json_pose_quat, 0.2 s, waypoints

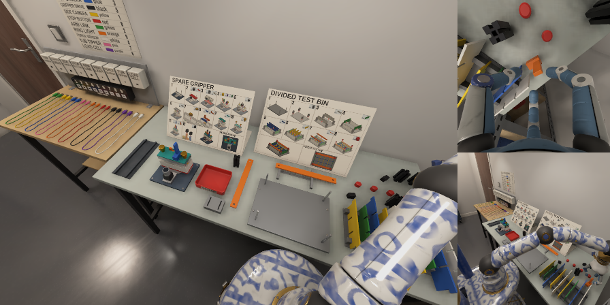R 525 -399 892, -1 -1 -100, 22 -98 1, 48, tips 0 -32 146, 28 16 146, -27 16 146. Base. Camera 14 177 1477, 63 22 -75, 33 -94 0
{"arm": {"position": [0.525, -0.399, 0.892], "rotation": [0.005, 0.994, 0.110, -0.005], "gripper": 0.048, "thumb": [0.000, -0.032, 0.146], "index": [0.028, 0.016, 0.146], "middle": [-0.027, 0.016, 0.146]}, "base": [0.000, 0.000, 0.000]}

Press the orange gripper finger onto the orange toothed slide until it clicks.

{"arm": {"position": [0.524, -0.398, 0.872], "rotation": [0.005, 0.993, 0.119, -0.005], "gripper": 0.037, "thumb": [0.000, -0.026, 0.144], "index": [0.021, 0.012, 0.144], "middle": [-0.020, 0.012, 0.144]}}
